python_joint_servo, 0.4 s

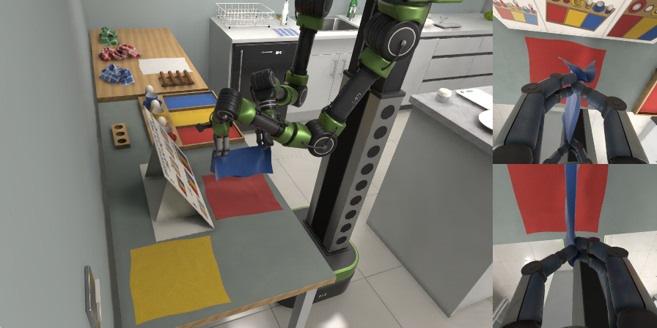R joints -38 2 122 31 -96 139, 365 68 974, 0 0 -100, 0 -100 0, 0, tips 0 -5 141, 12 7 144, -12 7 144. L joints -10 17 102 41 -106 116, 540 68 977, 0 0 -100, -1 -100 0, 0, tips 0 3 141, 12 -6 144, -12 -9 144. Torso joints 671. Base. Camera 869 1027 1685, -33 -73 -60, -93 36 8
right.servo_j([-0.656, 0.035, 2.123, 0.537, -1.669, 2.418])
right.gripper.move(0.000)
right.move_thumb(0.000, -0.005, 0.141)
right.move_index(0.012, 0.007, 0.144)
right.move_middle(-0.012, 0.007, 0.144)
left.servo_j([-0.180, 0.305, 1.777, 0.718, -1.855, 2.030])
left.gripper.move(0.000)
left.move_thumb(0.000, 0.003, 0.141)
left.move_index(0.012, -0.006, 0.144)
left.move_middle(-0.012, -0.009, 0.144)
torso.move(0.671)
base.move(0.000, 0.000, 0.000)

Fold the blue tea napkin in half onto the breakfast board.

right.move_thumb(0.000, 0.010, 0.133)
right.move_index(0.012, -0.007, 0.138)
right.move_middle(-0.012, -0.006, 0.138)
left.move_thumb(0.000, -0.012, 0.132)
left.move_index(0.012, 0.006, 0.138)
left.move_middle(-0.012, 0.004, 0.138)
base.move(-0.002, -0.125, -0.003)
